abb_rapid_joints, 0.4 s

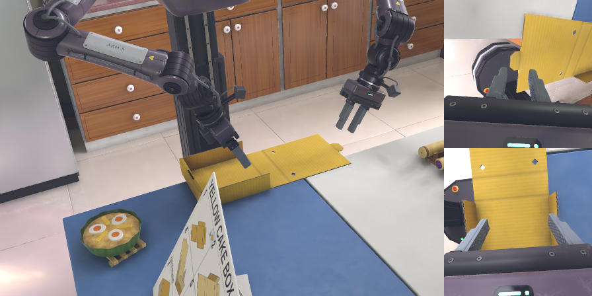R joints 59 48 -94 106 -48 -12 49, 382 -72 846, 1 42 -91, 100 -2 0, 95. L joints 29 68 -62 96 -54 6 105, 375 255 820, -1 -50 -87, -2 -87 50, 34. Torso joints 812. Base. Camera 1396 -458 1534, -81 28 -53, 38 92 -9
T_ROB_R: MoveAbsJ [59.2,47.6,-94.0,106.4,-48.0,-11.8,48.7], vmax, fine, tool0;
T_ROB_R: g_MoveTo 95.5;
T_ROB_L: MoveAbsJ [29.4,67.5,-61.7,96.5,-53.7,6.2,105.1], vmax, fine, tool0;
T_ROB_L: g_MoveTo 33.6;
Set_torso [811.7];
Set_base [0.0,0.0,0.0];

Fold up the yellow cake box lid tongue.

T_ROB_R: MoveAbsJ [59.2,47.9,-94.0,106.2,-48.0,-11.4,48.3], vmax, fine, tool0;
T_ROB_R: g_MoveTo 89.5;
T_ROB_L: MoveAbsJ [29.4,67.2,-61.7,96.5,-53.7,6.0,105.2], vmax, fine, tool0;
Set_base [0.0,-0.1,0.0];
